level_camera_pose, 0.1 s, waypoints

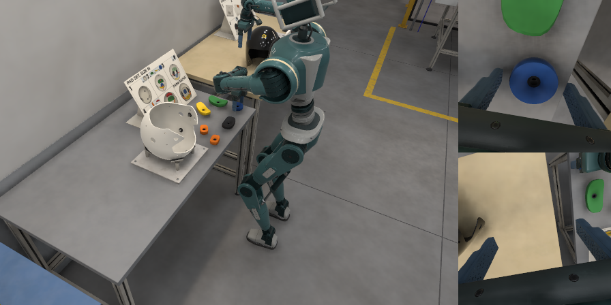R 125 834 1832, 0 100 0, -45 0 -90, 110. L 101 1125 1630, 0 100 -1, 45 0 89, 86. Base. Camera 1151, 3 68 74, 100 -4 0
R531708708500600500455500410110 L525781657500600499545500589086 B500500500

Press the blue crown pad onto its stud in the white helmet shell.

L525781657500600500545500590046 B501500500
